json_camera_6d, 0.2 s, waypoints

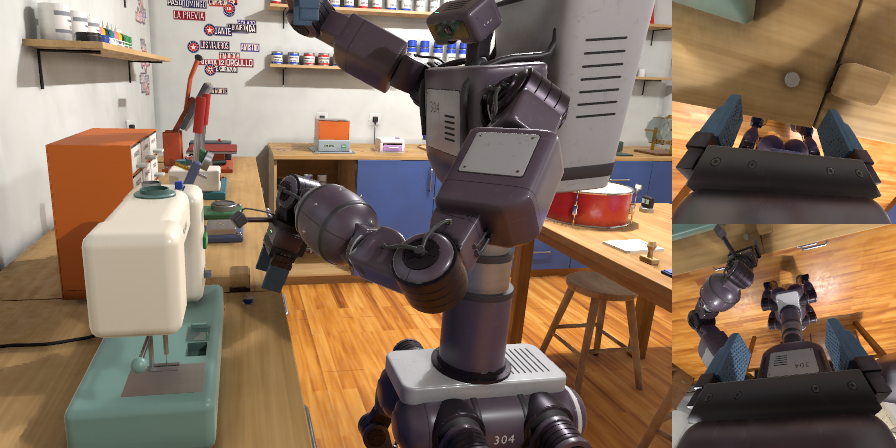R -62 -424 1104, -3 96 26, -17 -26 95, 94. L -134 101 1081, -36 91 18, -24 -28 93, 94. Camera 445, 3 -96 -26
{"right": {"position": [-0.062, -0.424, 1.104], "rotation": [-0.985, 0.016, -0.172, -0.171, -0.262, 0.950], "gripper": 0.094}, "left": {"position": [-0.134, 0.101, 1.081], "rotation": [-0.899, -0.296, -0.323, -0.243, -0.276, 0.930], "gripper": 0.094}}

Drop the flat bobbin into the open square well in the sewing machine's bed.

{"right": {"position": [-0.062, -0.423, 1.104], "rotation": [-0.985, 0.016, -0.172, -0.170, -0.261, 0.950], "gripper": 0.094}, "left": {"position": [-0.142, 0.105, 1.091], "rotation": [-0.900, -0.290, -0.326, -0.252, -0.266, 0.931], "gripper": 0.094}}
